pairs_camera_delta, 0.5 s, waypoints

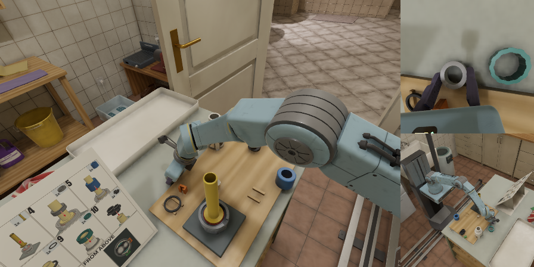R -84 129 733, -34 62 71, 39 -59 70, 47. Camera 603, -9 -73 -68

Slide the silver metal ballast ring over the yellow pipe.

position x=-1 y=-9 z=-9 rotation rx=+0.0 ry=+0.0 rz=+0.1 grip=-10
